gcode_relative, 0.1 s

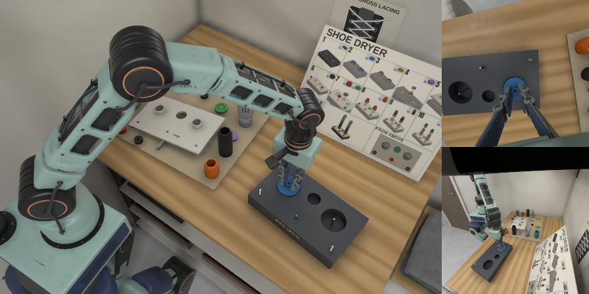R 411 -386 876, 0 0 -100, 5 100 0, 17. Base. Camera -115 -528 1746, 49 33 -81, 52 -86 -4

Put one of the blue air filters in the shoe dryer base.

G91 G1 X-0.1 Y0.0 Z-1.4 A0.0 B0.0 C0.0 S7.4
